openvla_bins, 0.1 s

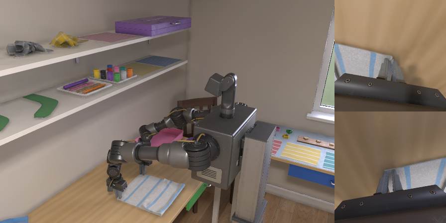R -162 401 1995, -8 96 27, 89 19 -41, 12. L -282 491 1773, 4 87 50, -89 -19 41, 13. Base. Camera 1152, 2 -92 -38

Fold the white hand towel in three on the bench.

129 128 128 128 128 127 20 129 128 128 128 129 128 20 128 128 128
